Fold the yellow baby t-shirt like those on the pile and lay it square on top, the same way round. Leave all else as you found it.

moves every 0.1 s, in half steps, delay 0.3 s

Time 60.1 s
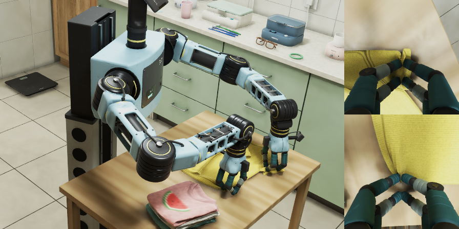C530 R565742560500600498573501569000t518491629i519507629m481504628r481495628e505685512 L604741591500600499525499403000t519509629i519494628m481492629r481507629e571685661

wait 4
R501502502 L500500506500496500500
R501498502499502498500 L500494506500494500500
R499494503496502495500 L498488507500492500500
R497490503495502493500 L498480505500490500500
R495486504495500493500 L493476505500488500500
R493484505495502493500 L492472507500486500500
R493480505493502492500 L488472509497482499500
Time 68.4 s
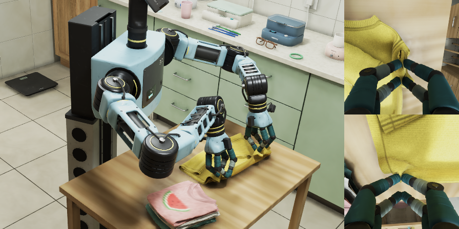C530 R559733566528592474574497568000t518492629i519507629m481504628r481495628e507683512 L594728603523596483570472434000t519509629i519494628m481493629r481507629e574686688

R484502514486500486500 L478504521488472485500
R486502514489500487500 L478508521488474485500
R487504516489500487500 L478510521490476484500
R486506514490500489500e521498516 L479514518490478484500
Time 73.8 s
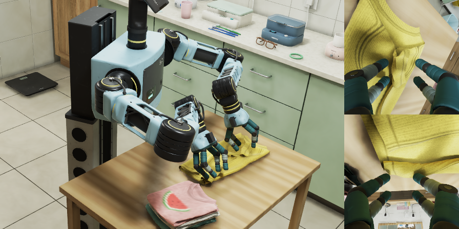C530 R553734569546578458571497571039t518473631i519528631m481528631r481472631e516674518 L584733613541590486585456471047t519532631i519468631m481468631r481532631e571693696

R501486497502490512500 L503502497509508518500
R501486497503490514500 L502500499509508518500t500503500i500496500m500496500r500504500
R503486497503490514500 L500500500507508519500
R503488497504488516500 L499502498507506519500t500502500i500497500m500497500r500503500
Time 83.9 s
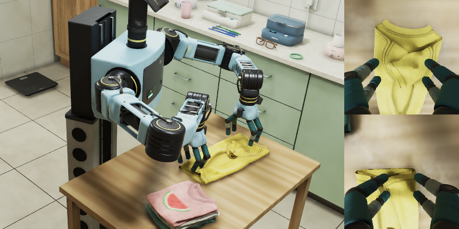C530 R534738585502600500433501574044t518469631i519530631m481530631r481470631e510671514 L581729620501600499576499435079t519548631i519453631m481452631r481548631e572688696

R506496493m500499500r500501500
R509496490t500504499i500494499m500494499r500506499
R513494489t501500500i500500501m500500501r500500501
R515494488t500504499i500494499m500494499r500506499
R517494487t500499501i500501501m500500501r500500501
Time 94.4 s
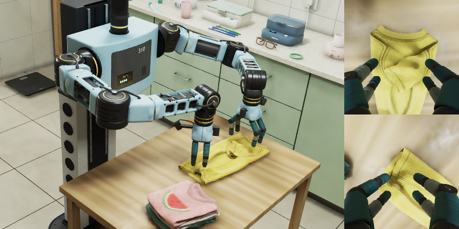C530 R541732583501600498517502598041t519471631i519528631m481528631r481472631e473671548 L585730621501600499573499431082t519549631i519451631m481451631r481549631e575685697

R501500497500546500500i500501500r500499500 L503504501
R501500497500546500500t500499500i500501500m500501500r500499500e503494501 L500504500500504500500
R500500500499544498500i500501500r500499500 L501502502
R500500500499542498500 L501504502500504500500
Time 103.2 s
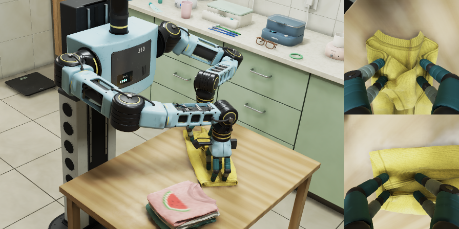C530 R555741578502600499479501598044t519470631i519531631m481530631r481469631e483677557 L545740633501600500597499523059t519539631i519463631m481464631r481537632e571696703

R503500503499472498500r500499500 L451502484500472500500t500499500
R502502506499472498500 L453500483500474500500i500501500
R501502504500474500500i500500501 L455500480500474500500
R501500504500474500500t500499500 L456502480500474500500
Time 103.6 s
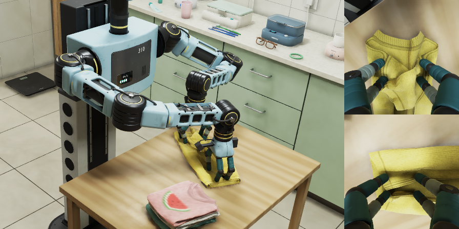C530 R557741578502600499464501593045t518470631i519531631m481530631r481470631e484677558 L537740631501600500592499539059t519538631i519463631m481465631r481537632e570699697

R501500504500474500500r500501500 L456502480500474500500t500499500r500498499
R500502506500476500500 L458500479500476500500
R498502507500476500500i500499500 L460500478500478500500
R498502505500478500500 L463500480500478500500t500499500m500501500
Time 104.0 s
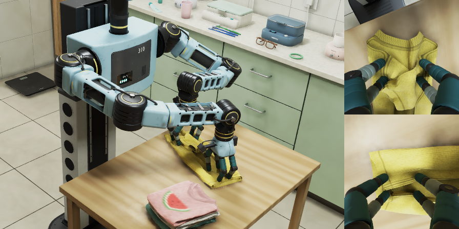C530 R557741579502600499450502586045t518469631i519531631m481530631r481469631e484677558 L530740628501600501585499553057t519538631i519464631m481466631r481536631e569703690

R498500505499478498500 L465502479498478501500r500499500
R498500505499480498500 L467502480498480501500t500499500
R496500506502482499500 L472502481498482501500
R495502504502482499500 L481502488t500499500i500501500
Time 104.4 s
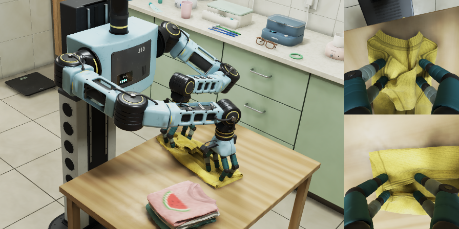C530 R557741580502600499438502579045t518469631i519530631m481530631r481470631e485677559 L523740624501600501577499564057t519537631i519464631m481466631r481535631e566706683

R495502504500484500500 L489502493500494500500r500498500
Ri500501500
Rt501500501 Lt500499500
Rt501501501 Lm500501500
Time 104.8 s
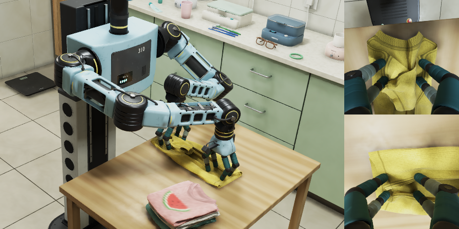C530 R557741580502600500430502571044t518469631i519530631m481530631r481470631e485678559 L520740622500600501571499570055t519537631i519465631m481467631r481534631e560713680

Rr500499500
Ri500502500 Lt500499500
Le489514504
Rt500500499r500501500
Rr500501500 Li500499500m500499500r500500501
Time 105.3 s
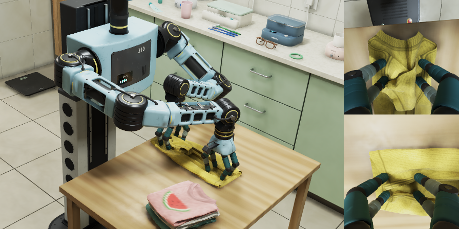C530 R557741581502600500429502570044t519470632i519530631m481530631r481469631e485678559 L520740622500600501571499570054t519536631i519466631m481467631r481534631e560713679

Rt499500499 Lt500501500i500498500m500497500r500502500
Li500497500m500496500r500503500
Ri500502500 Li500497500m500496500r500504500
Lt500501500i500497500m500496500
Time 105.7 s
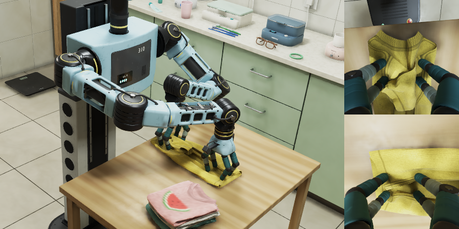C530 R557741581502600500429502570044t519469631i519530631m481530631r481470631e485678559 L520740622500600501571499570054t519536631i519465631m481467631r481534631e558715679

Lt500504500i500495500m500494500r500505500
Li500494500m500494500r500505500
R498500501t500500501 Lt500504500m500495500r500505500
Rr500499500 Lr500504500
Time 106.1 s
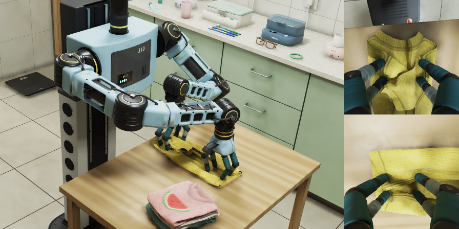C530 R557741581502600500429502570045t518470631i519531631m481530631r481470631e485678559 L519740622500600501571499570059t519538631i519463631m481462631r481537631e558715679

Lt500504500i500495500m500495500r500505500
Lr500505500
Rr500501500 Lt500505500i500494500m500494500r500506500
Ri500501501r500501500 Lr500505500
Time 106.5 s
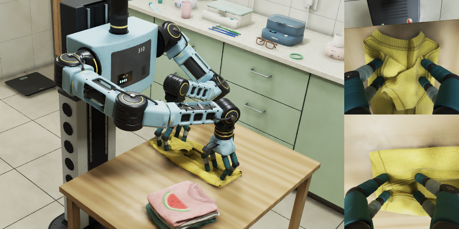C530 R557741581502600500429502570045t518470631i519531631m481530631r481469631e485678559 L519740622500600501571499570067t519542631i519458631m481458631r481542631e558715679

Lt499506500i500494500m500494500r500506500
Lr500505500
Lt499506500i500494500m500494500r500506500
Lt500504500r500505500
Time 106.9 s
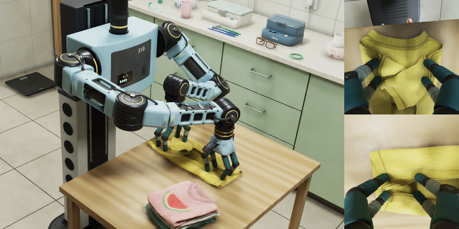C530 R557741581502600500429502570045t518470631i519531631m481530631r481470631e485678559 L519740622500600501571499570078t519547631i519453631m481453631r481547631e558715679

Rt500500499 Lt500505500i500494500m500494500r500506500
Li500496500
Lt501501500i500499500m500499500r500501500
Ri500501500 Lt501493501i500511501m500510501r500490501
Rt501500500 Lt500484501i500524501m500524501r500477501
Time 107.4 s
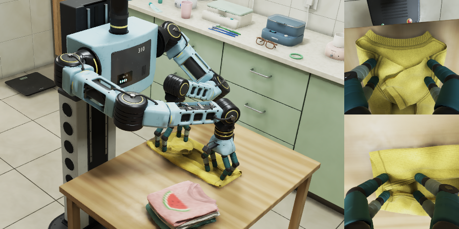C530 R557741581502600500429502570045t518470631i519531631m481530631r481470631e485678559 L519740622500600501571499570092t518554631i519446631m481446631r481554631e558715679

Lt500476500i500535498m500535498r500465498
Lt500482499i500527497m500527497r500473497
Rt500500501 Lt500485497i500518495m500518495r500481495
Lt500486497i500511496m500512496r500488496
Lt500490499i500505499m500505499r500494499
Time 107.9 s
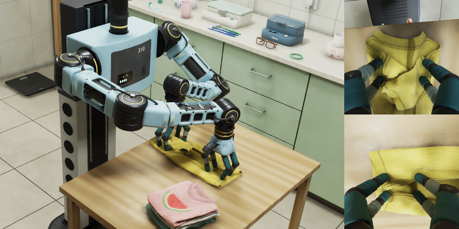C530 R557741581502600500429502570045t519470630i519530631m481530631r481470631e485678559 L519739622500600501571499570049t518535632i519470632m481470632r481531632e558715679

Lt500496500i500501501m500501501r500499501
Rt499500500 Lt500499501i500499502
Li500498502
Lt500500501m500498501r500502501
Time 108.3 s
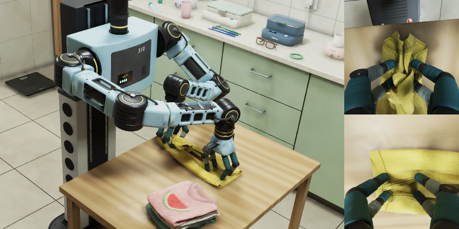C530 R557741581502600500429502570045t519470631i519531631m481530631r481470631e485678559 L520740622500600501572499570021t518521629i519483628m481483628r481517628e558715680

Rt500499500 Lt500509502i500490503m500490503r500510503
Lt500524502i500474503m500474503r500526503
Lt500533501i500464501m500465501r500535501
Lt500530499i500466499m500468499r500532499
Lt500522497i500473496m500474496r500526496
Lt500513497i500481496m500482496r500518496
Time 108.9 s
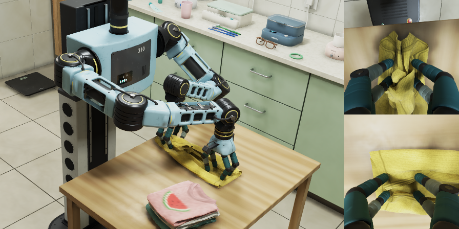C530 R557741581502600500429502570045t518469631i519531631m481530631r481470631e485678559 L520739622500600501572499570050t518535632i519469633m481468632r481532632e558715679

Li500488497m500488497r500512497
Lt500501500i500498500m500499500r500501500
Lt500490503i500515504m500516504r500484504
Lt500481504i500529504m500529504r500471504
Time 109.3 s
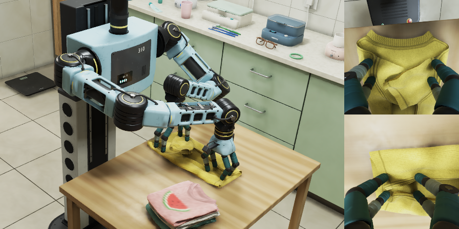C530 R557741581502600500429502570045t518469631i519531631m481530631r481470631e485678559 L520740622500600501572499570109t518563630i519437630m481438629r481562629e558715680

Lt500474502i500540501m500539501r500461501
Lt500480501r500469499
Lt500489498i500517497m500516497r500483497
Lt500486497i500513496m500513496r500486496
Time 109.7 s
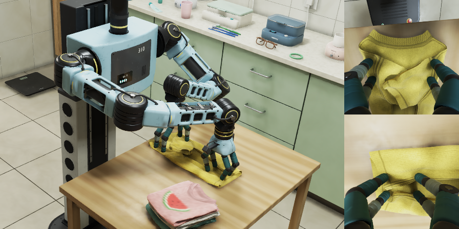C530 R557741581502600500429502570045t518469631i519531631m481530631r481470631e485678559 L520739622501600501572499570072t518547633i519458633m481459633r481542633e558715679

Ri500501500 Lt500487497
Li500504499m500505499r500494499
Lt500495500i500501500m500502500
hold
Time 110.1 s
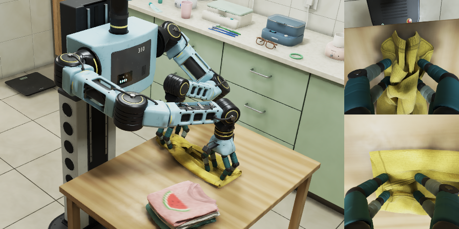C530 R557741581502600500429502570045t518469631i519531631m481530631r481470631e485678559 L520740622501600501572499570036t518531631i519478630m481477630r481523630e558715679

Li500499501m500500501r500500501
Lt500500501r500501501
Lt500510503i500489504m500490504r500511504
Lt500525503i500469504m500470504r500531504
Lt500539500i500460501m500458500r500543500
Lt500535498i500461497m500460497r500540497
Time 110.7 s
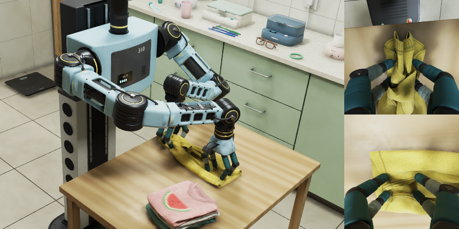C530 R557741581502600500429502570045t518469631i519531631m481530631r481470631e485678559 L520740622501600501572499570028t518524631i519479630m481479630r481520630e558715679

Lt500526494i500469493m500468493r500532493
Rt500500499 Lt501516495i500478493m500479493r500521493
Lt501509496i500486494m500487494r500513494
Lt500501499i500499500m500501500r500503498
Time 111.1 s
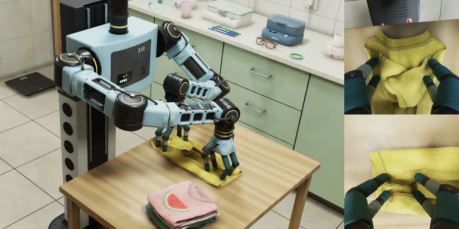C530 R557741581502600500429502570045t518469631i519531631m481530631r481470631e485678559 L520740622501600501572499570108t518564632i519440633m481439633r481561632e558715679

Lt500493502i500508503m500508503r500493503
Rt500500501r500499500 Lt500492503i500509504m500509504r500491504
Lr500492503
Lt500496501i500504501r500495502
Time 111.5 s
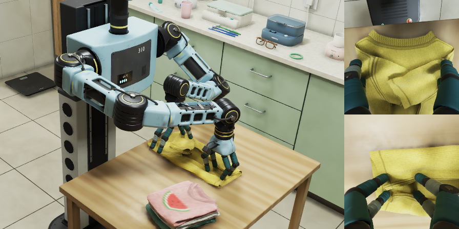C530 R557741581502600500429502570045t518470630i519531631m481530631r481470631e485678559 L520740622500600501572499570111t519574628i519425628m481426628r481575627e558715680

Lt500497501m500502501r500496502
hold
Lr500497501
Lm500501500
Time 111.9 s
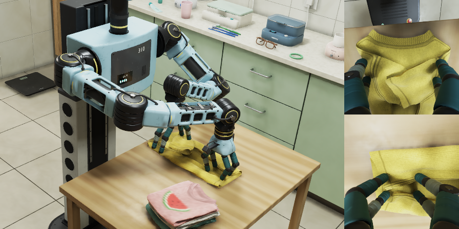C530 R557741581502600500429502570045t518470631i519531631m481530631r481469631e485678559 L520740622501600501572499570111t519567631i519433631m481433631r481568630e558715680

hold
Lm500501500
hold
R498500501t501499500
R498490501e500492500 L498490501t499499501e501490502
R498474501e500474500 L498474501e501472502
R498456501e500456500 L498456501e501454502
R498448501t499500500i500499500e501448502 L498448501t500501499r500501500e501446502
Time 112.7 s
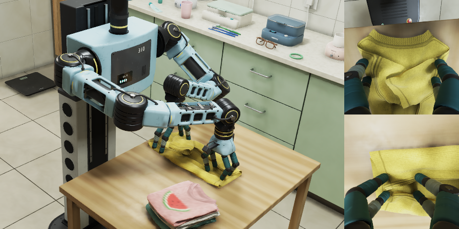C530 R557741581502600500429502570045t519469631i519531631m481530631r481469631e485677559 L520740622501600501572499570111t519566631i519434631m481434631r481566631e558715679

R498452501e501454502 L498452501e501452502
R498468501e501470502 L498468501e501468502
hold
hold
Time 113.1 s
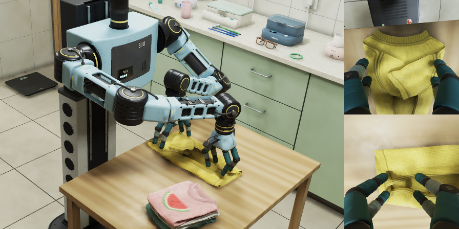C530 R557734581502600500429502570046t519469631i519531631m481530631r481469631e485669559 L520733622500600501572499570111t518565631i519434631m481434631r481565631e558707680

hold
R497496499 L503498501500504500500t501499500i500501500m500501500r500499500
R496496495 L509496501500508500500i500502501e516484503
R495496491500498500500 L513496500500512500500t500495501i500508502m500507502r500493502e523476504
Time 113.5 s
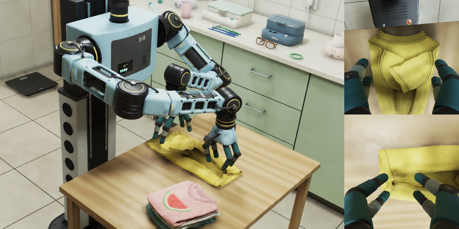C530 R557732581502600500429502570045t518469631i519530631m481530631r481469631e485668559 L520730622500600501572499570111t518566631i519434631m481434631r481566631e558705680

R494496489 L515494499500516500500t500497500i500503500m500503500r500497500e525470504
R493494488 L516494496500518500500t500495502i500507502m500507502r500493502e523470504
R491492488 L518492498500520500500t500499500i500500499m500501499r500499499e523468504
R491490488 L520492497500522500500t500495501i500506501m500505501r500495501e527464505
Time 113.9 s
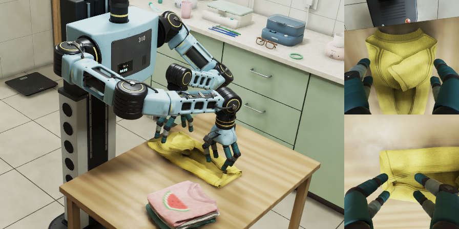C530 R557731579502600500428502570045t518469631i519530631m481530631r481469631e484668558 L522730621500600501576499565107t519562631i519439632m481438632r481562632e561702680

R491490486 L523492494500524500500t500498499i500500499m500501499r500499499e529456504
R491490486 L525492493500524500500t500496500i500507501m500507501r500494501e531450504
R489492487500498500500 L527492492500526500500t500488502i500519502m500519502r500481502e527450505
R487492488 L529492492500528500500t500499500i500502500m500501500r500499500e524458506
